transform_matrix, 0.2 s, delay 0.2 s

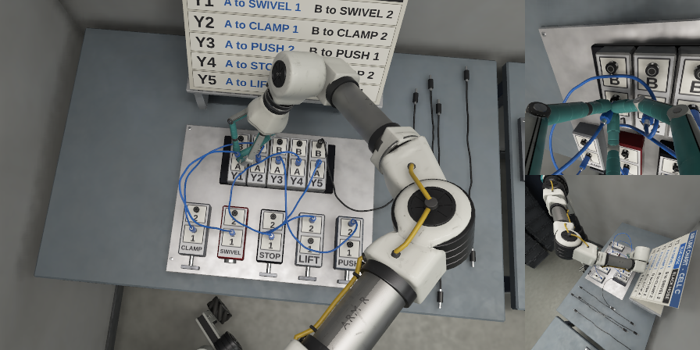R 417 -518 78, 7 44 -89, -97 -17 -16, 2, tips 0 -8 198, 4 2 197, -7 6 199. Base. Camera 148 -366 1083, 19 -15 -97, -64 -77 -1
matrix: 0.220 -0.973 0.066 0.417 -0.880 -0.169 0.444 -0.518 -0.421 -0.156 -0.893 0.078; gripper: 0.002; thumb: 0.000 -0.008 0.198; index: 0.004 0.002 0.197; middle: -0.007 0.006 0.199
base: 0.000 0.000 0.000

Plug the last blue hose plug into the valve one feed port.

matrix: 0.219 -0.973 0.068 0.418 -0.881 -0.168 0.443 -0.518 -0.420 -0.157 -0.894 0.074; gripper: 0.007; thumb: 0.000 0.005 0.193; index: -0.011 -0.006 0.190; middle: 0.011 -0.006 0.189
